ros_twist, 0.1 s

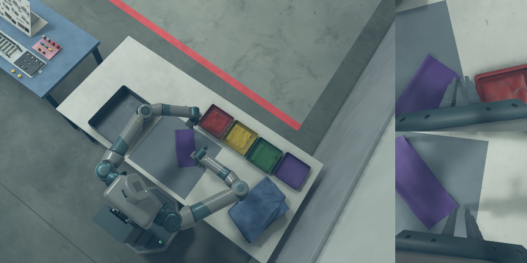R 511 -131 852, 0 -1 -100, -4 -100 1, 24. L 729 74 853, 1 0 -100, 100 -8 1, 23. Base. Camera 30 -341 2976, 30 16 -94, 58 -81 5

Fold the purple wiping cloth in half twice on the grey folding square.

right_twist: {linear: {x: -0.005, y: 0.001, z: 0.016}, angular: {x: -0.04, y: 0.01, z: 0.38}}
right_gripper: {position: 0.027}
left_twist: {linear: {x: -0.014, y: 0.010, z: 0.025}, angular: {x: -0.01, y: -0.01, z: -0.39}}
left_gripper: {position: 0.026}
cmd_vel: {linear: {x: 0.000, y: 0.000}, angular: {z: 0.00}}
